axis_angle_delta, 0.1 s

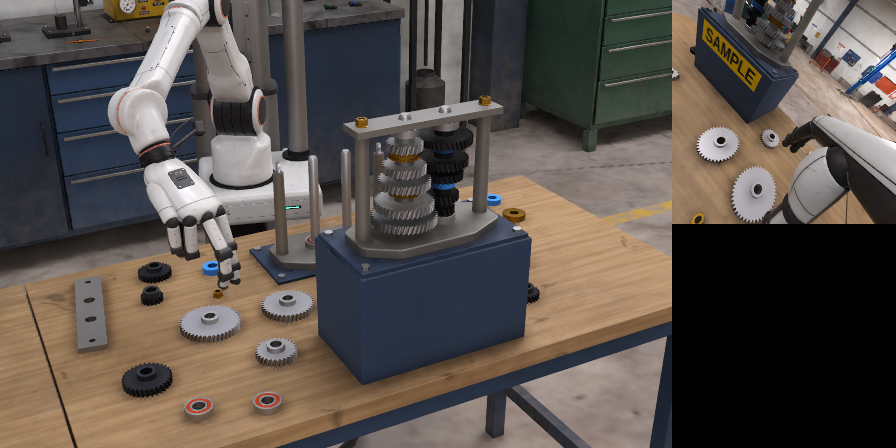R 716 -105 938, -1 1 -100, 85 53 0, 133, tips 21 -11 176, 34 144 178, 9 143 178, -14 57 94, -30 55 85. Base. Camera 2159 -73 1676, -90 13 -43, 16 99 -2

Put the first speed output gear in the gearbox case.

position: -0.1 0.1 -4.5; rotation: -0.43 -0.90 0.00 0.4; gripper: 13.3; thumb: 0.0 0.1 0.0; index: 0.0 0.1 0.0; middle: 0.0 0.0 0.0; ring: 0.0 0.0 0.0; little: 0.0 0.1 -0.1
base: 0.0 0.0 0.0
